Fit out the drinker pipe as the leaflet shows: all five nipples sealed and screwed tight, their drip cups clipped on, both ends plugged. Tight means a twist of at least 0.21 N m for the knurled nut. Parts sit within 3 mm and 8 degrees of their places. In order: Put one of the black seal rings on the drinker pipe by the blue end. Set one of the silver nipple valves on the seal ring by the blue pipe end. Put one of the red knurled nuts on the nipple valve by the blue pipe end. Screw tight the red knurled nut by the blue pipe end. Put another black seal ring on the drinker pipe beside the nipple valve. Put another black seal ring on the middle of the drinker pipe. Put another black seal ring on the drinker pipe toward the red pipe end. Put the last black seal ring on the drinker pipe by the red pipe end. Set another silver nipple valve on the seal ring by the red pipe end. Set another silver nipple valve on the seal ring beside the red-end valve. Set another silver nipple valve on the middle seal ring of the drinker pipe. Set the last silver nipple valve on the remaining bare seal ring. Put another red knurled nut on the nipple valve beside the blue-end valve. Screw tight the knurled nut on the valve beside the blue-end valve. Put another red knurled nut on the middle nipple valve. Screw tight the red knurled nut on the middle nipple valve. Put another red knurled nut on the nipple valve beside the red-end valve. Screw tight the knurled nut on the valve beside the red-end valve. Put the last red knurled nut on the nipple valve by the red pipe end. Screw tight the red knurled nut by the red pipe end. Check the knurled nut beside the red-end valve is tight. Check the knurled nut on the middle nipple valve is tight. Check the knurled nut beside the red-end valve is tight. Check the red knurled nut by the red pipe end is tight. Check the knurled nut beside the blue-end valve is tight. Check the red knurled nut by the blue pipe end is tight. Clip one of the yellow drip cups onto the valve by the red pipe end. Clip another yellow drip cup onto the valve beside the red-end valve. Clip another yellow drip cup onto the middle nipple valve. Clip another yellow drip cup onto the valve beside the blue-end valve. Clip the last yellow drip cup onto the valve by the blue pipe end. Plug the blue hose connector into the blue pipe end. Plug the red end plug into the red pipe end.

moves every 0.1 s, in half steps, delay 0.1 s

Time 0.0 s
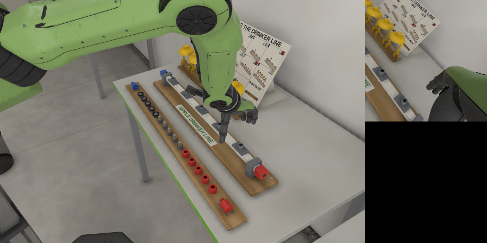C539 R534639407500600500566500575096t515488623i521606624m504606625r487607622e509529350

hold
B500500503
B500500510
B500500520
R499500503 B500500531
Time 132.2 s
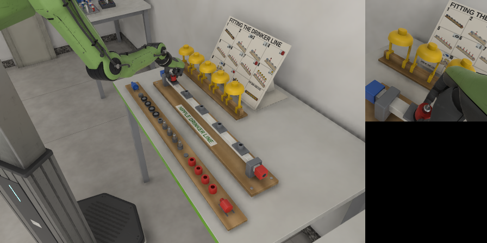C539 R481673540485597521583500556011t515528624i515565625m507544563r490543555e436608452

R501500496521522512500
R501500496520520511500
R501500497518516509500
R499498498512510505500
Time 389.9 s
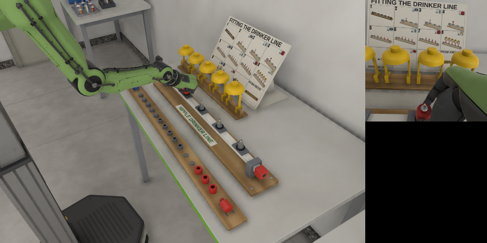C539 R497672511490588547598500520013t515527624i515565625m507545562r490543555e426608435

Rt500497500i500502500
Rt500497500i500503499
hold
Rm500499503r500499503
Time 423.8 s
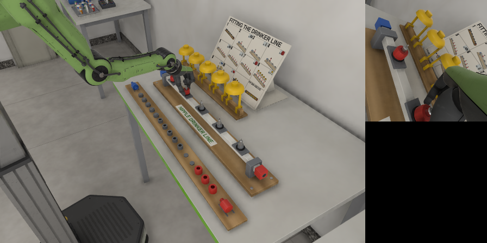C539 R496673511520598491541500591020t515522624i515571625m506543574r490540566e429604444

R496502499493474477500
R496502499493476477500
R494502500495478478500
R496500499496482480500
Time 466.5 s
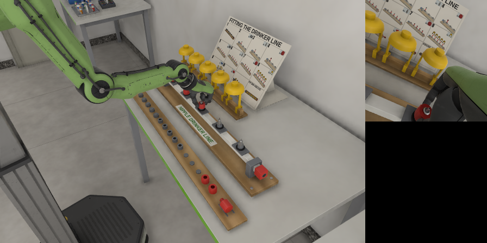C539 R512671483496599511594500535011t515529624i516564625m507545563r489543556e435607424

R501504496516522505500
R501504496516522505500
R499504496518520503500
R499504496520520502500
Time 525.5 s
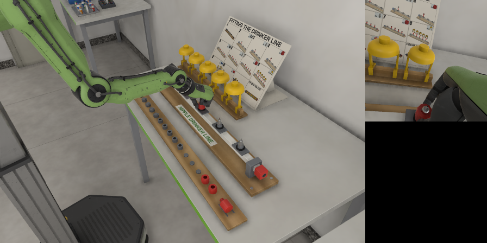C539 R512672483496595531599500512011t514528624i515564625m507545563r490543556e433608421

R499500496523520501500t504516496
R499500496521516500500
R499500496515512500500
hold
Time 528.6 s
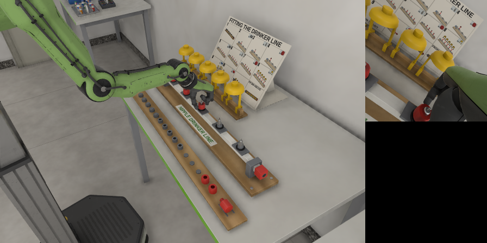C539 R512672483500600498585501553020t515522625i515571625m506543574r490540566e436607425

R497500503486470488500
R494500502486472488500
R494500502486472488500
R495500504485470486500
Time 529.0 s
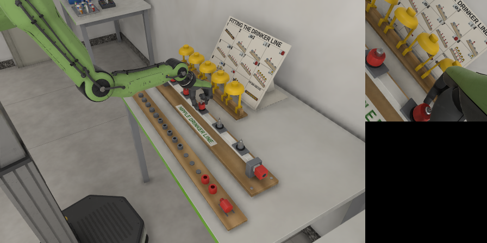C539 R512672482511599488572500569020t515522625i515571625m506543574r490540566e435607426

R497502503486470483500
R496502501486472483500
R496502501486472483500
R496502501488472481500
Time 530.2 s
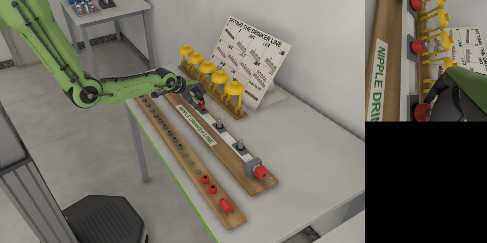C539 R512672482555582484528501596020t515522625i515571625m506543574r490540566e426610423

hold
hold
Rt500506500i500495500
hold
Rt500506500i500495500
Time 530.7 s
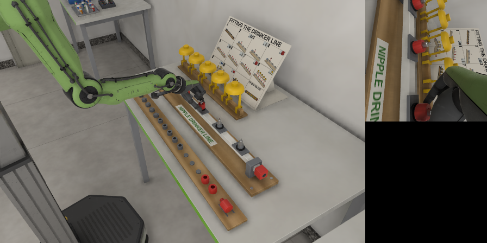C539 R512672482556581484528501596016t515525625i515569626m506543574r490540566e426610423

Rt500505500i500500499
R500500500t500503499i500495499
Rt500509497i501489497m500500498r500500498
Rt501514496i502483496m500500497r500500497
Rt501515495i502483495m500500497r500500497
R500498500501504504500m500500497r500500497
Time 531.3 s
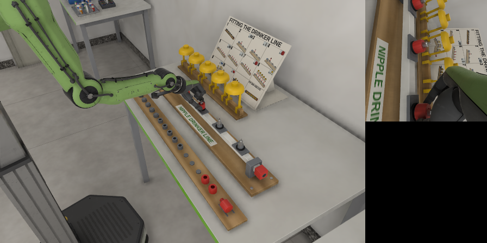C539 R512672483556582484528501596011t515529624i515567625m506543572r490540564e426610423

R501498502504510511500m500500497r500500497
R503496501505516517500t501515496m500500497r500500497
R503496501508520520500m500500497r500501497
R503496501508522520500
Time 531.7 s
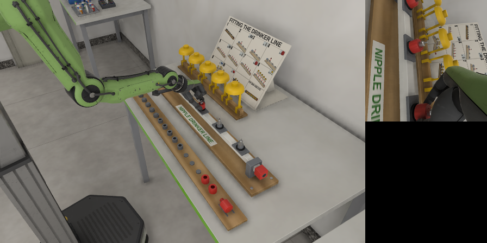C539 R512672483549585482533501594011t515529624i515566625m506544569r490540560e428610424

R504496501511524522500m500500497r500501497
R504496501510526520500
R504498499510526520500t503516495i502486496m500500497r500501498
R504498499512526517500
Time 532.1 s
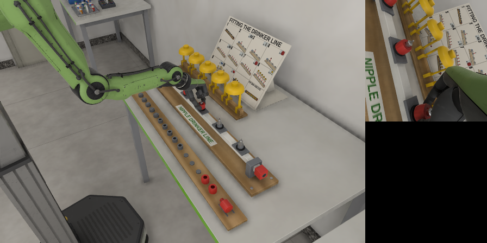C539 R512672483532593482549500587011t514528624i515565625m506544565r490541557e431608425

R504498499512526517500
R504498499514528517500t504516495m500502499r500501499
R504498499513528515500t504514496i502488497
R504498499513528515500t503509498i501493499
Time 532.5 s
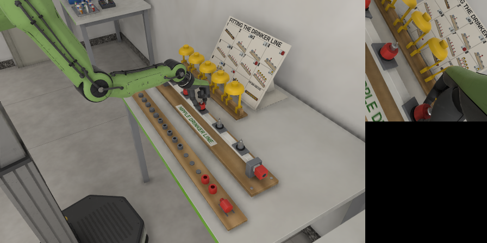C539 R512672483517597485565500576011t514529624i515565625m506544563r490542556e434608426

R504498499512528513500t503507499i501495499r500500501
R504498499514528512500i501494499m500499501
R502498499516528512500
R501500497516528510500r500500501
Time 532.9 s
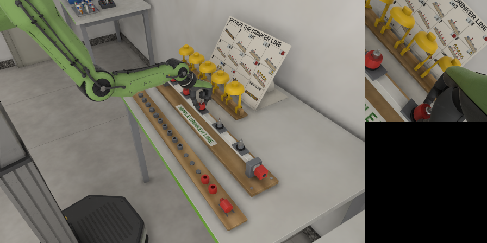C539 R512672483505600492578501562012t515528624i515566625m506545563r490543556e436607426

R503500497516528510500
R503500497516528510500
R503500497518528509500
R501500497519528507500
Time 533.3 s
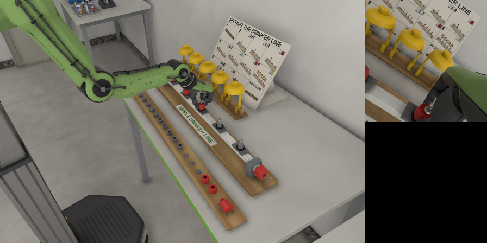C539 R512672483498600503589501545012t515528624i515566625m506544563r490543557e436607425

R501500497519528507500
R501500497521526506500
R501500496520526504500
R501500496520526504500t503509498m500500501
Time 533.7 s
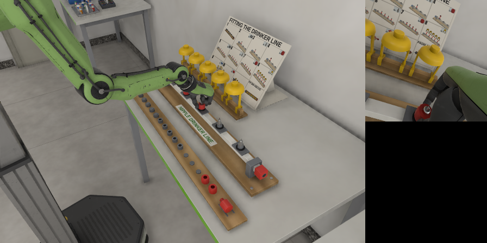C539 R512672483495598518596500527012t515528624i515565625m506544563r490543557e435608423

R501500496522526504500t503508498i500495499
R499500496524524503500
R499502496523522501500
R501502496523520501500t503507498
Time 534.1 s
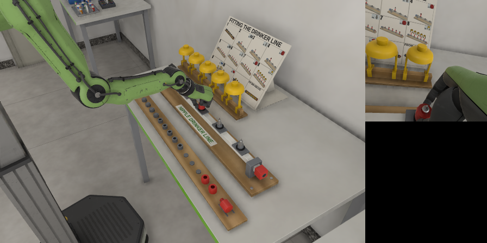C539 R512672483496594534600500509012t515529624i515566625m506544564r490543557e433609420

R501502496521518500500
R501500497515512500500
hold
hold
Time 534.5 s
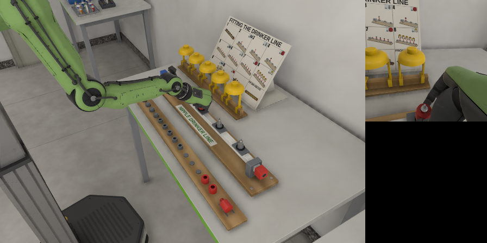C539 R512672482501588547600500497012t515528624i515566625m506544564r490543557e430609417

Rt502506499i501496499
R500500500t500502500i500499500
Rt500499500i500501500
Rt500498500i500503500
Rt501497500i500504500
Rt501497500i500504500
Rt500498500i500503500m500500501r500499501
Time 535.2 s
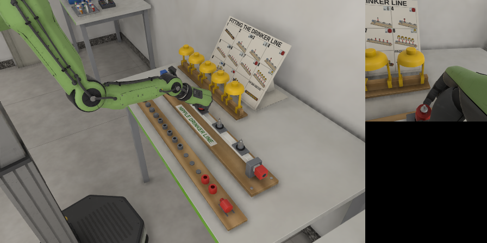C539 R512672482501588548600500497016t515525624i515568626m506544564r490543557e430609417

Rm500499505r500498504
Rm500499507r500499505
R501500502492494500500m500500506r500499506
R501498504481486500500m500500502r500499505
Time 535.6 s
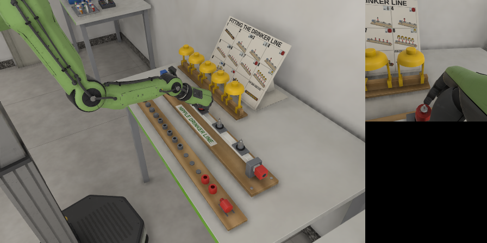C539 R512672482501588548600500497019t515523624i515571626m506543569r490541561e430609417

R502496506475478499500m500500502
R500498506474476498500i500499500m500500502
R500498506474474498500m500500502
R499498504476474497500m500500502
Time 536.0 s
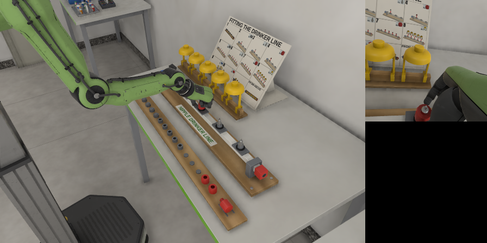C539 R512672482497594533599500510019t515523624i515571626m506543572r490540565e433609420

R499498504477474494500
R497500505477472494500
R500500506479472494500
R499500504479472494500
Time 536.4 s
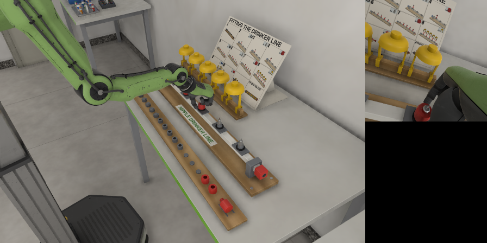C539 R512672482495599516596500529019t515523624i515571626m506543574r490540566e435608423

R497500503481470491500
R499498504482470491500
R499498504482470491500
R499500503482470491500
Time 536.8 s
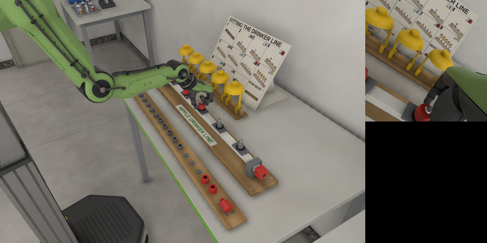C539 R512672483499600502588500548019t515523624i515571626m506543574r490540566e436607425

R497500503484470488500
R497500503486472488500
R494500502486470488500
R494502502485470486500
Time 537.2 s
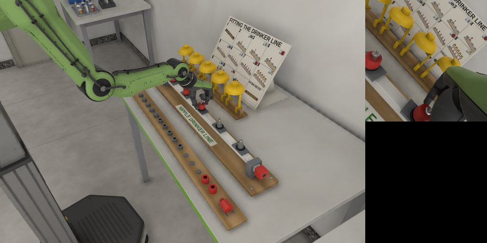C539 R512672483508599490576500565019t515523624i515571626m506543574r490540566e435607426

R494502502487470485500
R496502501486472483500
R496502499488472483500
R496502499488472481500
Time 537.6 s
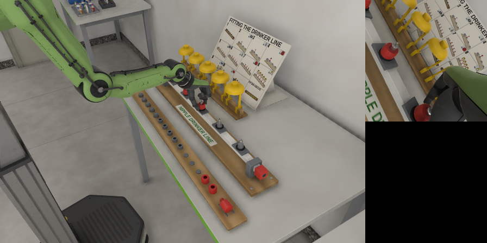C539 R512672483521596483560501580019t515523624i515571626m506543574r490540566e433608426

R494502500488472481500
R496500501490474480500
R496502501491474478500
R494502502491474478500
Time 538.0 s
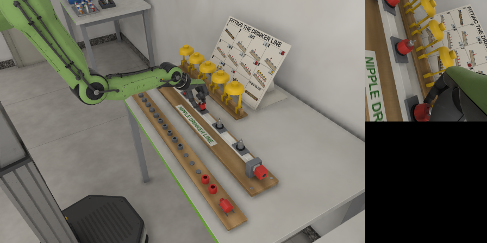C539 R512672482538591481544500590019t515523624i515571626m506543574r490540566e430609425

R494502500491478478500
R496502499494482481500
R497502499496490489500
hold
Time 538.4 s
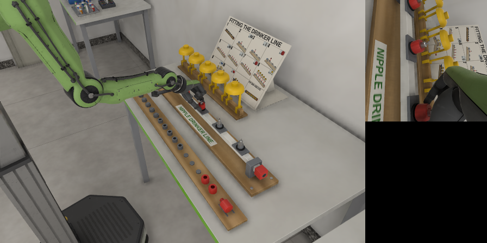C539 R511672483554583483529500596019t515523624i515571626m506543574r490540566e426610423

hold
Rt500504500i500495500
Rt500505500i500494500
Rt500505500i500494500
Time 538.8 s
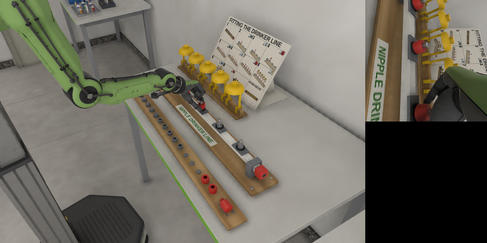C539 R512672483556582484527500596016t515525625i515569626m506543574r490540566e426610423

Rt500505500i500499500
Rt500502499i501495499
R502498499502506508500t500508498i501489497m500500498r500500499
R504498501505514515500t501514496i502483495m500500497r500500497
R504498501506520521500t501515496i502482495m500500497
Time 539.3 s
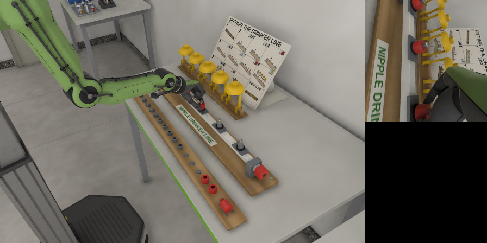C539 R511672483554583483529500596012t515528624i515567626m506543574r490540565e426610423

R504496501508522520500m500500497r500500497
R504498499508524520500t501516495m500500497r500500497
R504498499510526520500m500500497
R504498499510526520500m500500497r500501497
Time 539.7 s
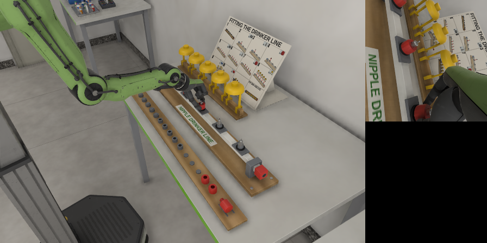C539 R512672483539590481543500590011t515529624i515565626m507543570r490540561e430609425

R504498499510526518500
R506498498512526517500t502515496m500500497r500501497
R504498499512528517500
R504498499514528517500t501510498i502488497m500500497r500501498
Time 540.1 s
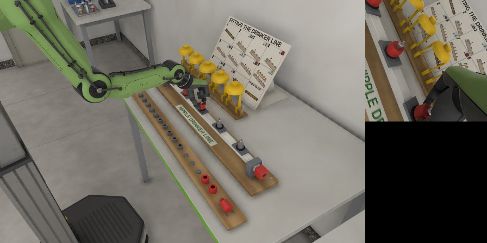C539 R512672483523596483559500581011t515529624i515566626m507543566r490541558e433608426

R504498499513528515500t500506499i501492498m500501498
R503498497514528512500r500501500
R503498497514528512500t500507498m500501500
R503498497514528512500
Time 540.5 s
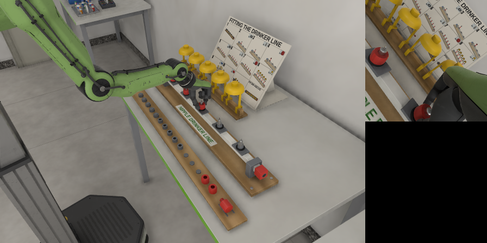C539 R512672483510599489574500568012t515528625i515566626m507544563r490542556e435607426

R503498497514528512500
R501498497516528510500
R501498497518528509500
R501498496517528507500
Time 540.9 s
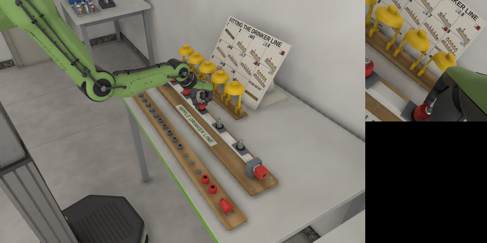C539 R512672483500600499586501552012t515528624i515566626m507545563r490543557e436607426

R503498495517528507500
R501500496517528507500
R501500496519528507500t502509498i501491498
R501500496521526506500t502510497i501490497
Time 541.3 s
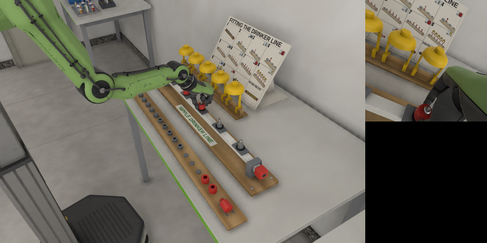C539 R512672483495599512594500534012t514528624i515565626m507545563r490543557e435607424

R499500496520526504500
R499500496522526504500t502508498i501493498
R499500496524524503500
R499500496524524503500
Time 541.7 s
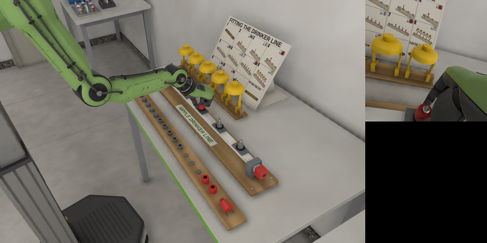C539 R512672483495596528599500516012t515528624i515565625m507545564r490543557e434608421

R499500496523522501500m500500501
R499500496521518500500
R499500496519514500500
hold
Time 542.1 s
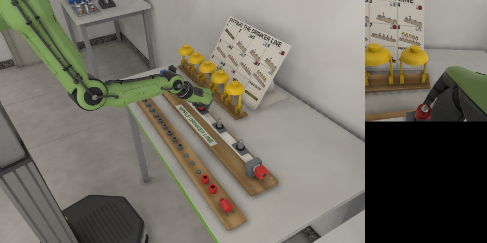C539 R512672482500590543600500501012t515528624i515565625m507545564r490543557e431609418

R499500498504504501500
Rt502509498i501492498
R500500500500500500500t502508499i501493499
Rt502506499i501495499
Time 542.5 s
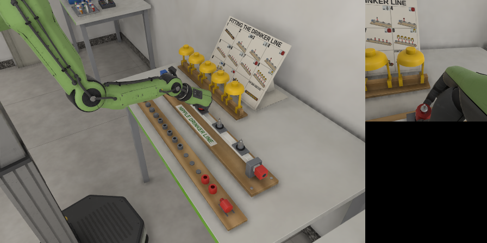C539 R512672482501588548600500497012t515528624i515565625m507545564r490543557e430609417

Rt500502500i500498500
Rt500499500i500501500
Rt500498500i500502500
R500500500t500497500i500503500
Rt500497500i500503500
Ri500503500m500500501r500500501
Rm500499505r500498505
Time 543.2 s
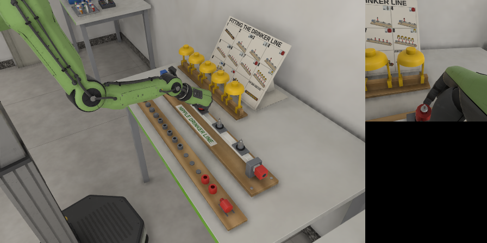C539 R512672482501588548600500497018t514524625i515569626m507545564r490543557e430609417

Rm500499507r500498506
Rt501500500r500498506
R500500500498498501500r500499504
R501500502489492499500m499500502r500500503
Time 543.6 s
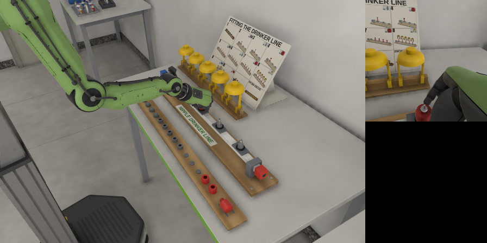C539 R512672482501588548600500497019t514523625i515571626m507543571r490540563e430609417

R501498504481486500500m499500502
R502498506477480499500m500500502
R502496508474476498500
R500498506474474498500m500500501
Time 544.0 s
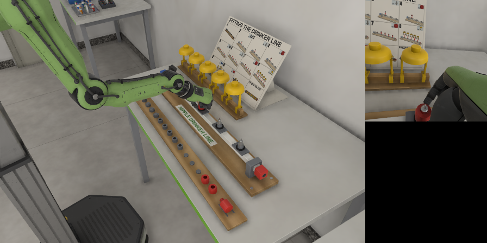C539 R512672482498593538600500506019t515523624i515571626m506543573r490540566e432609419

R499498504476474497500
R499500504478474496500
R499500504477472494500
R500498506479472494500
